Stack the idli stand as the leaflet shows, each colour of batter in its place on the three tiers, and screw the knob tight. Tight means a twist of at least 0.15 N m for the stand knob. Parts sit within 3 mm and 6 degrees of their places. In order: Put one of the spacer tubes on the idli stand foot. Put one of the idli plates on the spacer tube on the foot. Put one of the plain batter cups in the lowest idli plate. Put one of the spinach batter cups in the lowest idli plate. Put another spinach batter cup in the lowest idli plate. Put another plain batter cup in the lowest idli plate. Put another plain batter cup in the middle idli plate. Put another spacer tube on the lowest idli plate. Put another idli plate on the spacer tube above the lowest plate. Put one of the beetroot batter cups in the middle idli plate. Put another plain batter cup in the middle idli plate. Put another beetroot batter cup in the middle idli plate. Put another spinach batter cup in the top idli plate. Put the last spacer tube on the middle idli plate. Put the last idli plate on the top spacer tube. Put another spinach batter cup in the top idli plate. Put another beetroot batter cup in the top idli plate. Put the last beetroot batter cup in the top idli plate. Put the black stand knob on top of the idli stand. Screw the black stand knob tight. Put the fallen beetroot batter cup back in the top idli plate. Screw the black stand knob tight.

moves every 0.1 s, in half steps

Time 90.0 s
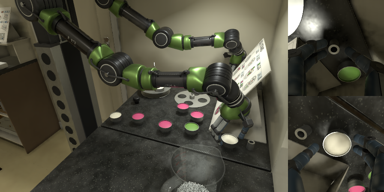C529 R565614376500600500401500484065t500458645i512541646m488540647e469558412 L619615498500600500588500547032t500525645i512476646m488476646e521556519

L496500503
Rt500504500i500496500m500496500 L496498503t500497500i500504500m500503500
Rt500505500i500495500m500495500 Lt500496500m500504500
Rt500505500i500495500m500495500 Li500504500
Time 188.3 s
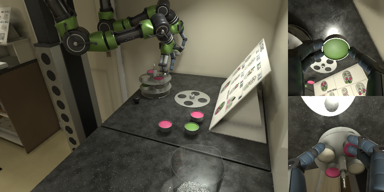C529 R526588476500600500439500421042t500470645i512529646m488529647e429538450 L542576525504600492593499536045t500532646i512470646m488470646e443542548

R576514451500540498500
R574520453500538498500
R571526458500536498500
R564536465500532498500
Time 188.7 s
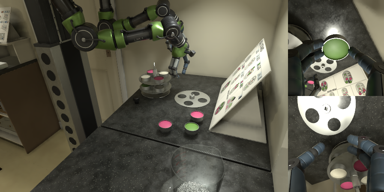C529 R539591468499600500423500436042t500470645i512529646m488529647e439535449 L542576525504600492593499536045t500532646i512470646m488470646e443542548

R554548470500526498500
R543556478500520498500
R534560481500518498500
R530560482500516498500
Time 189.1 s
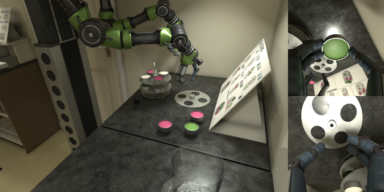C529 R547600464499600501415500447042t500470645i512529646m488529647e447531449 L542576525504600492593499536045t500532646i512470646m488470646e443542548

R528558482500514498500
R522548485500510498500
R517536490500508498500
R509520495
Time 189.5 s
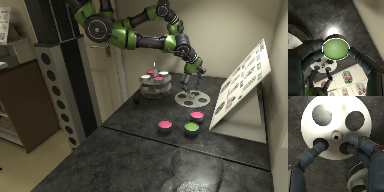C529 R552609462500600500412500453042t500470645i512529646m488529647e453527449 L542576525504600492593499536045t500532646i512470646m488470646e443542548

hold
hold
hold
hold
R498508498
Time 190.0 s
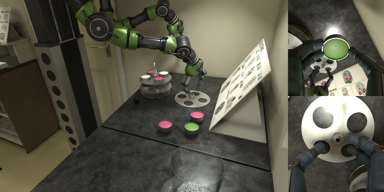C529 R552610461500600500411500454042t500470645i512529646m488529647e454526449 L542576526504600492593499536045t500532646i512470646m488470646e443542548

R498516498
R496524499498500500500
R494528499 Lt500488497i500509498m500509498
R494528499
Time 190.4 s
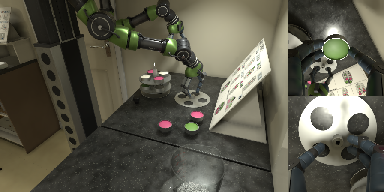C529 R552614461500600500411500454042t500470645i512529646m488529647e456525449 L542576525504600492593499536045t500532645i512470646m488470646e443542548

R496524501
R496516501
hold
hold
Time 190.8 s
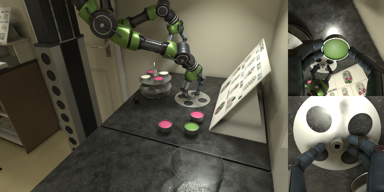C529 R552617461500600500411500454042t500470645i512529646m488529647e458524449 L542576526504600492593499536045t500532645i512470646m488470646e443542548

R498498498t500504500i500497500m500496500
Ri500496500m500495500
Rt500504500m500495500
Rt500504500i500496500m500495500
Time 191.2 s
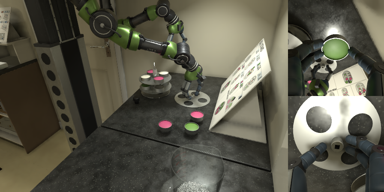C529 R552617461500600500411500454034t500474645i512526646m488525647e458524449 L542576526504600492593499536045t500532645i512470646m488470646e443542548

Rt500504500i500496500m500495500
Rt500504500i500496500m500495500
Rt500504500i500496500m500495500
Rt500504500i500496500m500495500
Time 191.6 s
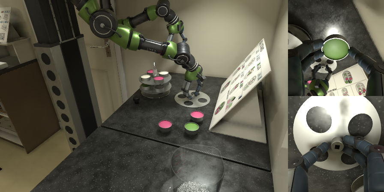C529 R552617461500600500411500454024t500479645i512521646m488519647e458524449 L542576526504600492593499536045t500532645i512470646m488470646e443542548

Rt500504500i500496500m500495500
Rt500504500i500496500m500495500
Rt500504500i500496500m500495500
Rt500504500i500496500m500495500
Rt500503499i500498500m500497499
Rt500510495i500493497m500491496
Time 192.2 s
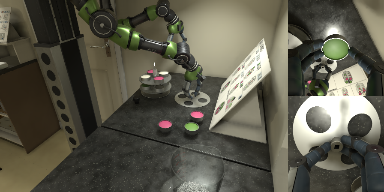C529 R552617461500600500411500454016t500483645i512517647m488514647e458524449 L542576525504600492593499536045t500532645i512470646m488470646e443542548

Rt500518491i500487494m500485493
Rt500520491i500485494m500484493
Rm500484493
Rt500518492
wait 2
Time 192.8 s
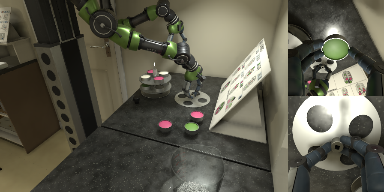C529 R552617461500600500411500454012t500485644i512516645m488513646e458524449 L542576526504600492593499536045t500532645i512470646m488470646e443542548

R498486500
R498474498500496500500
R498454500500494500500
R496440499500490500500
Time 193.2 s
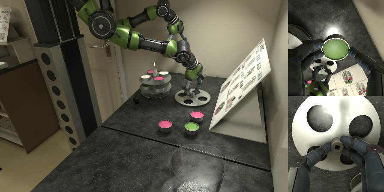C529 R552614461500600499412500453012t500485644i512516646m488513646e456525449 L542576526504600492593499536045t500532645i512470646m488470646e443542548

R496424501500488500500
R496416499500486500500
R492408501500484500500
R486404502500482500500
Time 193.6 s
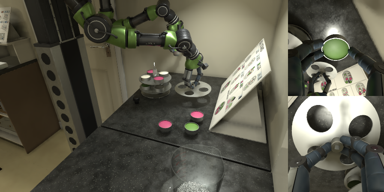C529 R552601461500600499416500446012t500485644i512516646m488513646e452528448 L542576526504600492593499536045t500532645i512470646m488470646e443542548

R475404509500478502500
R464404515500474502500
R451408523500470502500
R441410528498468502500
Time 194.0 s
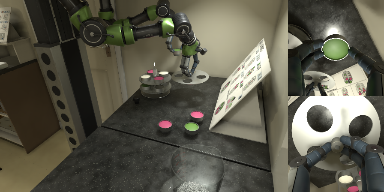C529 R547586463500600499424500435012t500485644i512516646m488513646e447531448 L542576525504600492593499536045t500532645i512470646m488470646e443542548

R434418537498466502500
R429424542498464502500
R427436544498464502500
R425448545500464502500
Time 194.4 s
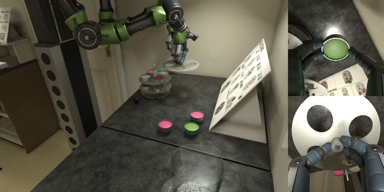C529 R536573470500600498438498421012t500485644i512516646m488513646e441534449 L542576526504600492593499536045t500532645i512470646m488470646e443542548

R423462545500464502500
R421478545500464502500
R424490547500464502500
R425498545500466502500
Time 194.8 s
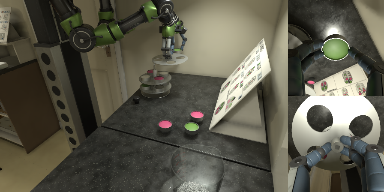C529 R524569477500600498455498411012t500485644i512516646m488513646e434537451 L542576525504600492593499536045t500532645i512470646m488470646e443542548

R427502544500466502500
R429504540500468502500
R432506536500470502500
R437506529500474500500
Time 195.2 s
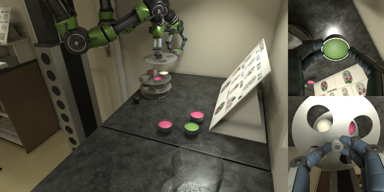C529 R513569484500600498473498404012t500485644i512516646m488513646e427539451 L542576526504600492593499536045t500532645i512470646m488470646e443542548

R454512520500480500500
R470516514
R485514508
hold
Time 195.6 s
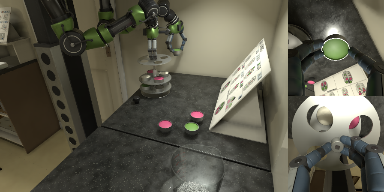C529 R507572487500600497481497402012t500485644i512516646m488513646e423540451 L542576525504600492593499536045t500532645i512470646m488470646e443542548

hold
hold
hold
R496502499500498502500
R495506497498496502500
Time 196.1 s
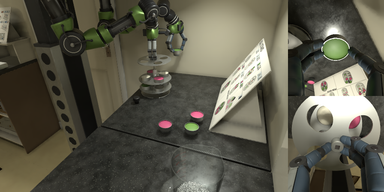C529 R507572487500600498482497402012t500485644i512516646m488513646e423540451 L542576525504600492593499536045t500532645i512470646m488470646e443542548

R497510496
R499512496498496500500
R500512498
R500512498
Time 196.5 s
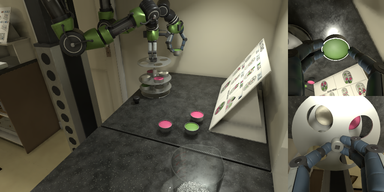C529 R507575487499600497484496401012t500485644i512516646m488513646e423540451 L542576525504600492593499536045t500532645i512470646m488470646e443542548

R498514500
R496514501
R496514501
R498510498
